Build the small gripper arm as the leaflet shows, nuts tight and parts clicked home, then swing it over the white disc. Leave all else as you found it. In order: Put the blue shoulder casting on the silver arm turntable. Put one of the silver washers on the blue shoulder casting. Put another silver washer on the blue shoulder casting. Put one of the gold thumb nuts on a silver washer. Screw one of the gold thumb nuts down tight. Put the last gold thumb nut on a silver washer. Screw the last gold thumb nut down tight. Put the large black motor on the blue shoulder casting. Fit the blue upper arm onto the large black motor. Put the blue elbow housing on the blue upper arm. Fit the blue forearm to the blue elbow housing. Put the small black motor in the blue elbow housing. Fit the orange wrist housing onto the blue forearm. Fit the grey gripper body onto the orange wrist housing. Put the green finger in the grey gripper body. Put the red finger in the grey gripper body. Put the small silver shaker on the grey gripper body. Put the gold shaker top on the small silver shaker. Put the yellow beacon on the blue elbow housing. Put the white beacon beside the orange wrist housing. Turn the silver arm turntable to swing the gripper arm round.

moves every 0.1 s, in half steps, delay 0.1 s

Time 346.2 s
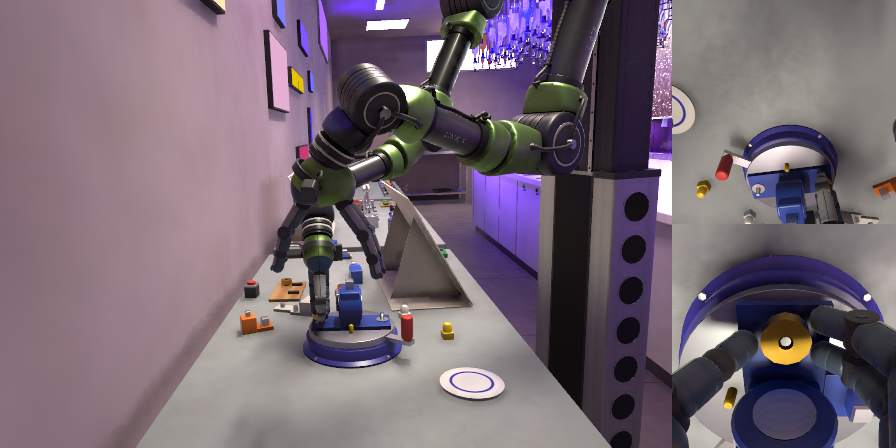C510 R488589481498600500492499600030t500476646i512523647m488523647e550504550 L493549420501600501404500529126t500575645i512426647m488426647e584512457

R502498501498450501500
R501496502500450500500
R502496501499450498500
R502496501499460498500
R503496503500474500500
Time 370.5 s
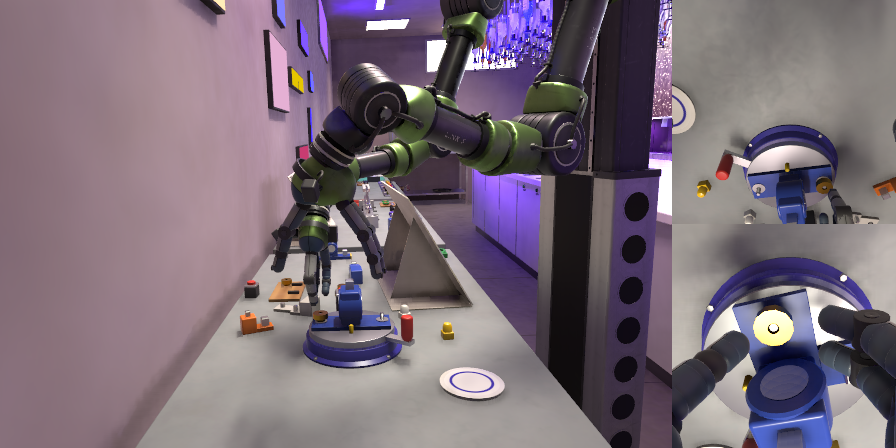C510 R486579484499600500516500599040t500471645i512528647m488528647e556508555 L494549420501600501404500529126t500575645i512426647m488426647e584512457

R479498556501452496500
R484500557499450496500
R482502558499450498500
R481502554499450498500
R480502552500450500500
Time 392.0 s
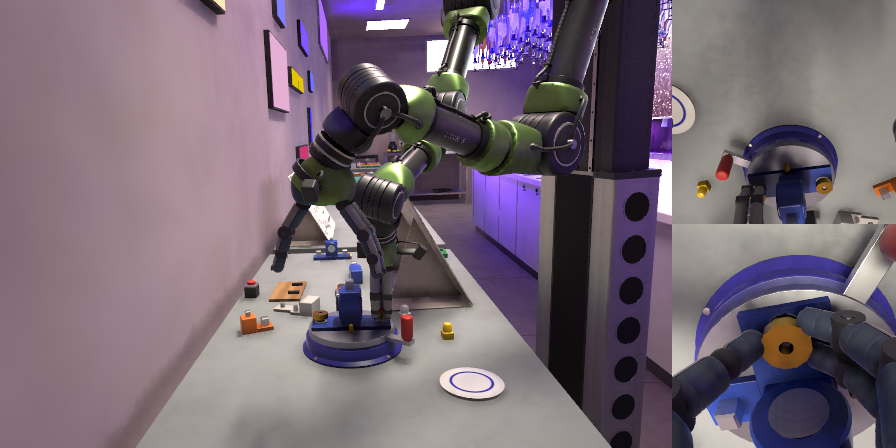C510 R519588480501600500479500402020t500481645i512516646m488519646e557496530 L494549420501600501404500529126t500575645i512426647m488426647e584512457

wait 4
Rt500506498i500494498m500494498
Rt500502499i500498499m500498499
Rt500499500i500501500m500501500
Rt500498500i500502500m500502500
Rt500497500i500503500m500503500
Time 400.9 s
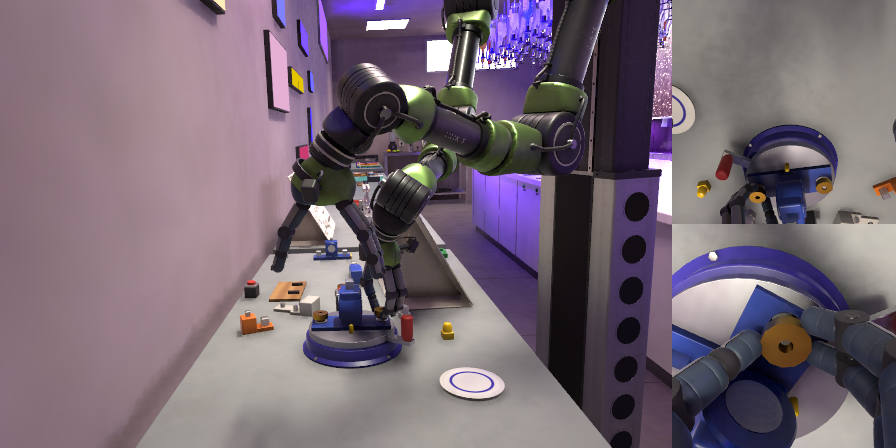C510 R518587480501600501553500415024t500479646i512517647m488520647e566504538 L494549420501600501404500529126t500575645i512426647m488426647e584512457

R501498502500538500500t500506499i500497499m500494499
R501498502500546500500t500509497i500495497m500491498
R501498504500550500500t500509497i500494497
R501498504500550500500
R501498504500550500500t500508497i500493498m500491497
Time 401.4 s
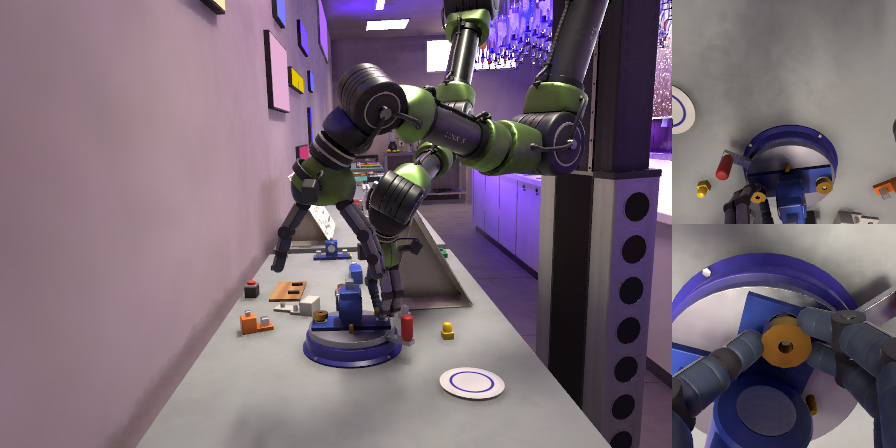C510 R518588480501600501528500404020t500480645i512516646m488519647e562501534 L493549420501600501404500529126t500575645i512426647m488426647e584512457

R501496504500550500500t500509497m500490497
R501498504500550500500t500510497i500492498
R501498504500550500500i500492497
R503498503500550500500
R503498503500550500500
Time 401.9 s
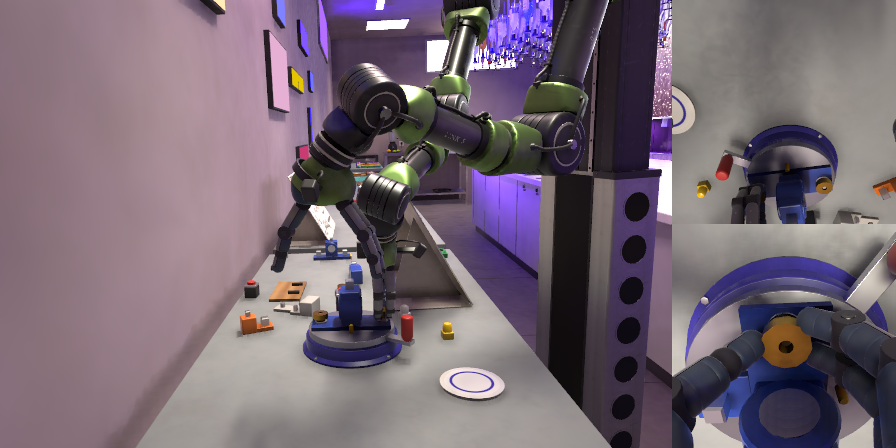C510 R519588480501600500493500400020t500481645i512516646m488519647e558497530 L494549420501600501404500529126t500575645i512426647m488426647e584512457

R503498503500542500500
hold
hold
hold
hold
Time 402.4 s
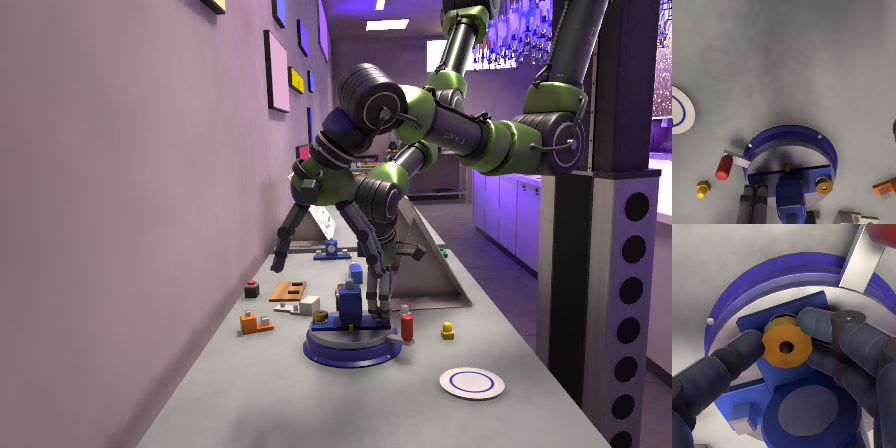C510 R519588480501600500471500404020t500481645i512516646m488519647e556495529 L493549420501600501404500529126t500575645i512426647m488426647e584512457

hold
Rt500505499i500496499m500495499
Rt500499500i500499500m500499500
Rt500498500i500501500m500501500
R501498504t500497500i500503500m500503500
Rt500497500i500504500m500504500
hold
Ri500503500
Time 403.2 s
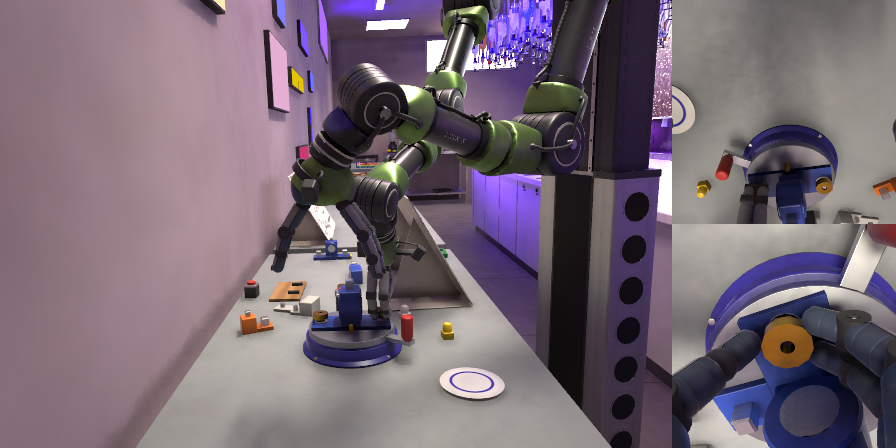C510 R519588480501600500471500404029t500477645i512520647m488524647e556495529 L494549420501600501404500529126t500575645i512426647m488426647e584512457

Ri500503500
R502498501500492500500
R502498501500478500500t500499500i500502500m500500499
R502498501500464500500
R503498503500454500500
R501498504500450500500
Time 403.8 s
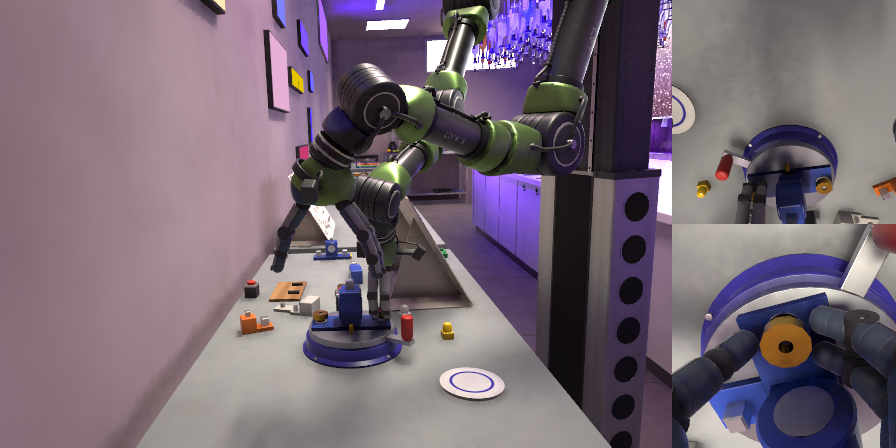C510 R519588480501600500480500402031t500476645i512523647m488524647e557496529 L493549420501600501404500529126t500575645i512426647m488426647e584512457

R501498504500450500500
R501498502500450500500
R501498502500450500500
R501498504501450502500
R501498504499450502500
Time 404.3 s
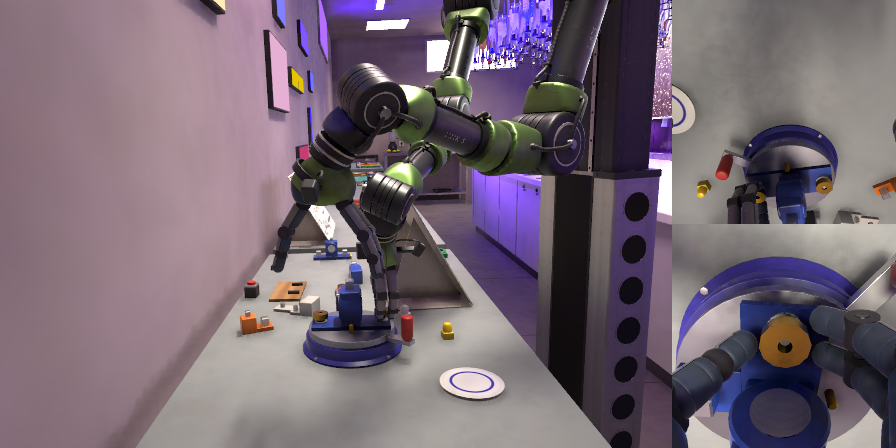C510 R518588480502600501519500402031t500475645i512523647m488524646e562500533 L494549420501600501404500529126t500575645i512426647m488426647e584512457

R501498504499450502500
R501498504498450501500
R501498504500460500500
R501498504500474500500
hold
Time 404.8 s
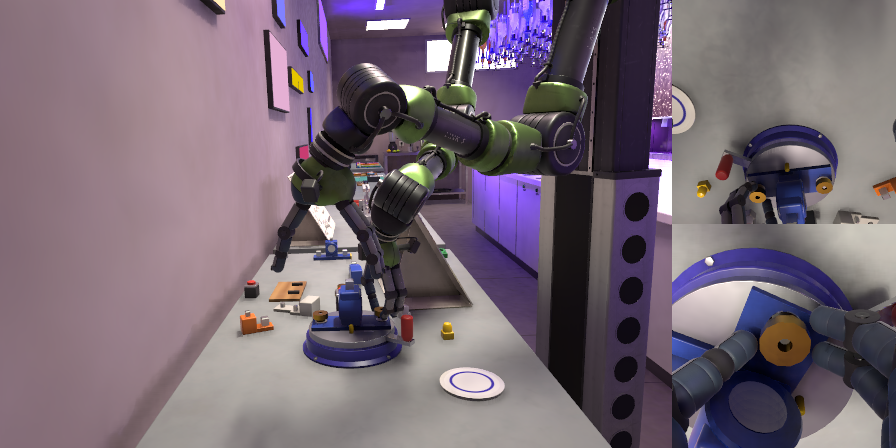C510 R518587480501600501549500413031t500475645i512523647m488524646e565504537 L494549420501600501404500529126t500575645i512426647m488426647e584512457

hold
R502500501
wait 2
Rt500504500i500495500m500497500
Rt500505500m500496500
Rt500505500i500495500m500496500
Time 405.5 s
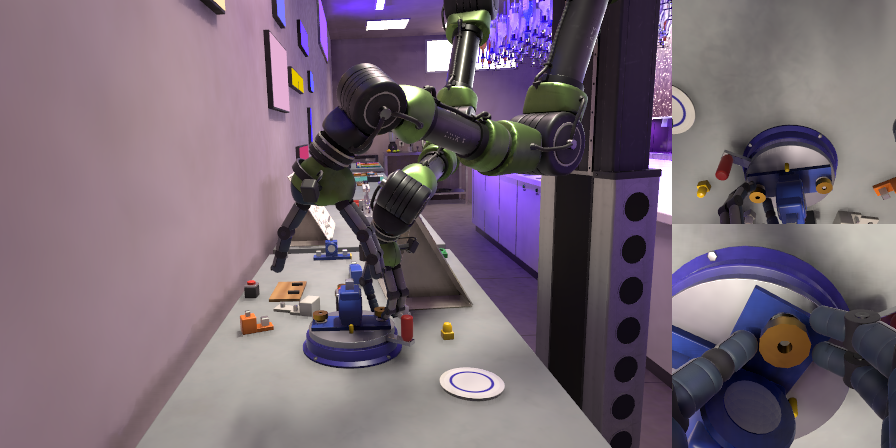C510 R518588480501600501553500415030t500476645i512523647m488523646e566504538 L493549420501600501404500529126t500575645i512426647m488426647e584512457

Rt500502500i500495500m500496500
Rt500499500i500495500m500496500
Rt500499500i500495500m500501500
Rt500504499i500498499m500499500
Rt500509497i500496498m500496498
Rt500510497i500495498m500494499
Rt500506498i500497499m500497499
